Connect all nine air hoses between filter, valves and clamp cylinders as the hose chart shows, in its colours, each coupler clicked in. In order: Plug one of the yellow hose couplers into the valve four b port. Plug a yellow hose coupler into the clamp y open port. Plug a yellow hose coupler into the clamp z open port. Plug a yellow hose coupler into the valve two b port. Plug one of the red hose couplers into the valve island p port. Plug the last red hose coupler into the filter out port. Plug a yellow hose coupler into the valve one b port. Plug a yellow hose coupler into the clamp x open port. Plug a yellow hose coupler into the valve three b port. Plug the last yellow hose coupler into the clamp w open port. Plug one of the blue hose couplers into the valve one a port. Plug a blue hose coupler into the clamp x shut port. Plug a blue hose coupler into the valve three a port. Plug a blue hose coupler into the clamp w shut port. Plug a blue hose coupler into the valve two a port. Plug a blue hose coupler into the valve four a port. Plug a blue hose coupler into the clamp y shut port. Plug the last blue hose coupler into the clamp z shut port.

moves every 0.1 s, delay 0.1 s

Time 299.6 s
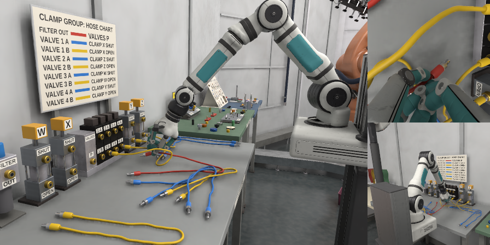C512 R470586513454588505484486598013t500490647i480507593m516521646r498508645l512504624e573460505

hold
R502495500
R502491500
R502486501
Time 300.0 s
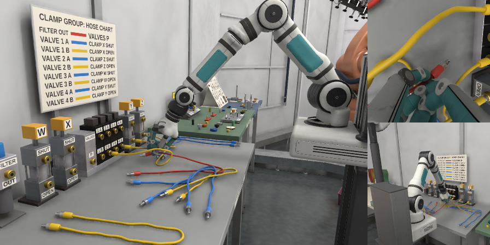C512 R470585513453588505484486598013t500490647i480507593m516521646r498508645l512504624e574459505

R502481501
R503475500
R503473499
R501473497
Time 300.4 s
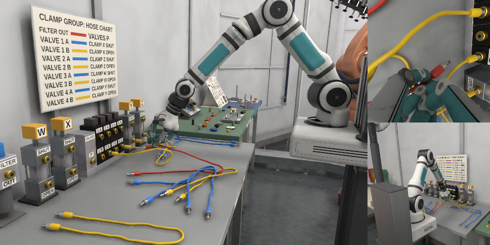C512 R471576513453588505484486598013t500490647i480507593m516521646r498508645l512504624e579455505

R500473495
R498475492500499501500
R497477489500498502500
R495482486500498501500
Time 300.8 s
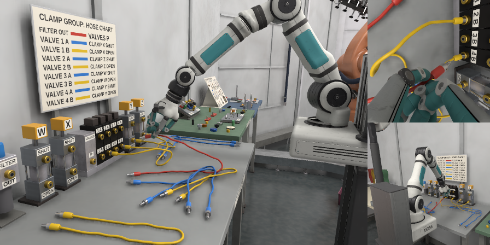C512 R470565509452588505483485597013t500490647i480507593m516521646r498508645l512504624e584452503

R492486483500499501500
R489492480500499501500
R488497478500499502500
R488499477500500502500
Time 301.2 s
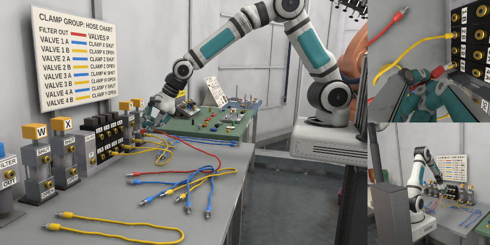C512 R465561501451587504481485597013t500490647i480507593m516521646r498508645l512504624e583453500

R488500477
R487501478500501502500
R487504478500502503500
R488507479500504502500
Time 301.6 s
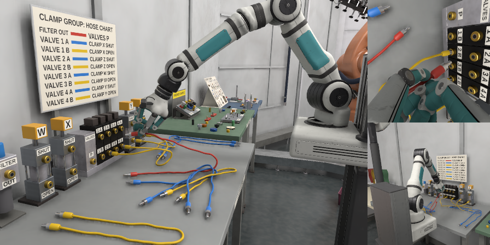C512 R460561492449586505482484597013t500490647i480507593m516521646r498508645l512504624e579456497

R488509480500505502500
R487512481500505503500
R487513482500506503500
R488514482500507502500
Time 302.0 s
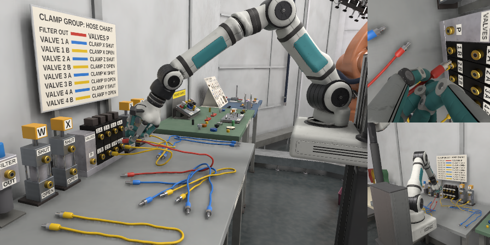C512 R452567482447584509491483598013t500490647i480507593m516521646r498508645l512504624e571462491

R489514483501507502500
R489516484501508503500
R489517487501509504500
R490518491501508504500
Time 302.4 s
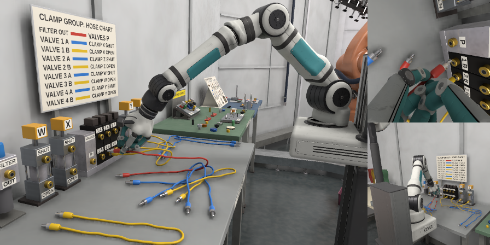C512 R447573476446583516501482598013t500490647i480507593m516521646r498508645l512504624e566468487

R491517494500508503500
R491514497500506502500
R492510500501504502500
R493505502
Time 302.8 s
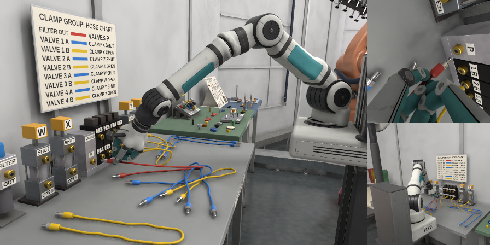C512 R442582473445580523514481597014t500490647i480507593m516521646r498508645l512504624e560478482

R494502502
R496501503
R498500502
hold
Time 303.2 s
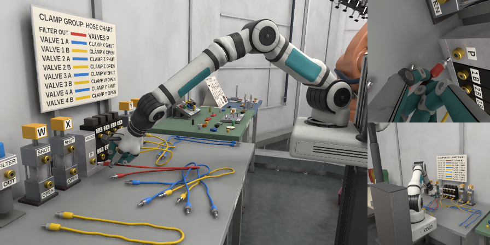C512 R439583474445580524515481597014t500490647i480507593m516521646r498508645l512504624e558480482

R501499501
hold
hold
hold
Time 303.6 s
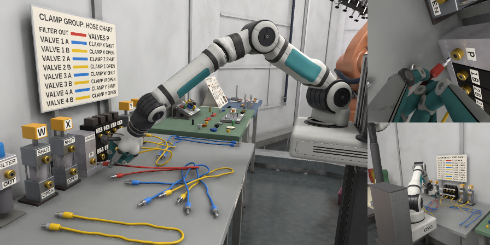C512 R439583474444580524515481597014t500490647i480507593m516521646r498508645l512504624e558480482

hold
R500498500500502500500
R499498501500503500500
R497498501500504500500
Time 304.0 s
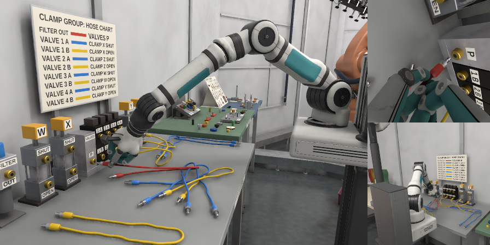C512 R438583474445580525517481597014t500490647i480507593m516521646r498508645l512504624e558481482

R497498502500505500500
R497498501
R498499501500501500500
hold
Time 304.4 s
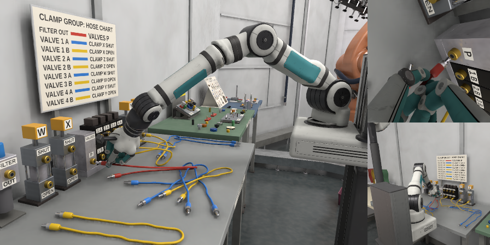C512 R437583474447580528522481596014t500490647i480507593m516521646r498508645l512504624e556483481

hold
hold
R501498501
R500498502
